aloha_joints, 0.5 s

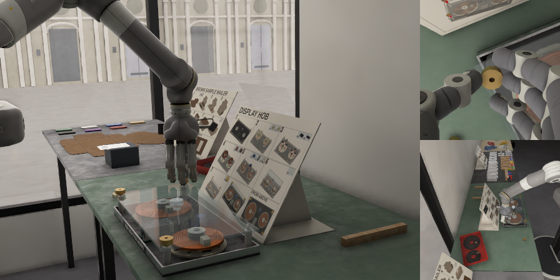R joints -36 56 -47 107 45 53 63, 585 -7 936, 0 0 -100, -53 -85 0, 22, tips 0 -21 175, 30 11 175, 0 24 179, -30 11 175. Torso joints 896. Base. Camera -5 -1200 1292, 49 85 -19, 86 -50 -4
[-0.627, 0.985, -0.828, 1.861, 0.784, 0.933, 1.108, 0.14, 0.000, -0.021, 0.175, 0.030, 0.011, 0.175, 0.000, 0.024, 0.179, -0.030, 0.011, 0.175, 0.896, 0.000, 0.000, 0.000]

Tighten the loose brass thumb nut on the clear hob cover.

[-0.761, 1.151, -1.041, 1.867, 0.947, 1.147, 2.045, 0.04, 0.000, -0.007, 0.170, 0.030, 0.010, 0.175, 0.000, 0.008, 0.174, -0.030, 0.011, 0.175, 0.896, 0.000, 0.000, 0.000]
